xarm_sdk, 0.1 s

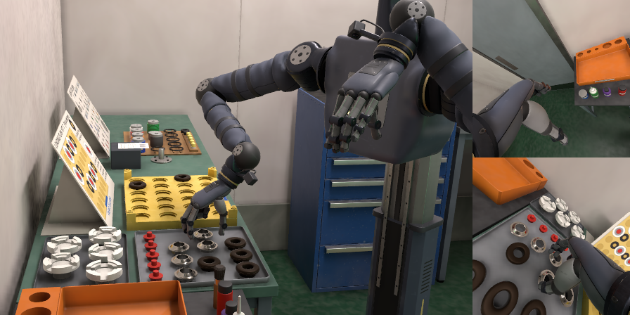R 365 -278 891, 0 0 -100, 91 -41 0, 65, tips 15 7 124, 24 87 125, 6 87 125, -10 40 66, -21 39 60. L 468 250 1272, 0 0 -100, -100 0 0, 96, tips 15 12 123, 21 -106 124, 4 -106 125, -13 -107 122, -28 -104 102. Base. Camera 1276 875 1524, -63 -72 -28, -76 65 3
right.set_servo_cartesian([365.3, -277.6, 891.1, 179.9, 0.3, 65.8])
right.set_gripper_position(577)
right.move_thumb(14.7, 6.7, 124.5)
right.move_index(23.7, 86.7, 125.5)
right.move_middle(6.0, 87.0, 125.4)
right.move_ring(-9.6, 40.0, 66.2)
right.move_little(-21.2, 39.3, 59.7)
left.set_servo_cartesian([467.8, 249.6, 1272.1, 180.0, 0.0, -90.0])
left.set_gripper_position(850)
left.move_thumb(15.1, 12.0, 123.1)
left.move_index(21.1, -105.7, 124.2)
left.move_middle(4.0, -106.2, 125.3)
left.move_ring(-12.5, -106.9, 121.5)
left.move_little(-28.1, -104.4, 102.2)
base.move(0.0, 0.0, 0.0)

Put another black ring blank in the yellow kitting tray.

right.set_servo_cartesian([389.5, -237.0, 886.9, 180.0, -0.2, 69.3])
right.set_gripper_position(578)
right.move_thumb(14.8, 7.3, 124.5)
right.move_index(23.7, 86.3, 125.4)
right.move_middle(6.0, 87.2, 125.5)
right.move_ring(-9.6, 40.7, 66.0)
right.move_little(-20.7, 39.3, 58.9)
left.set_servo_cartesian([467.7, 249.7, 1272.2, 180.0, 0.0, -90.0])
base.move(0.1, 0.0, 0.0)
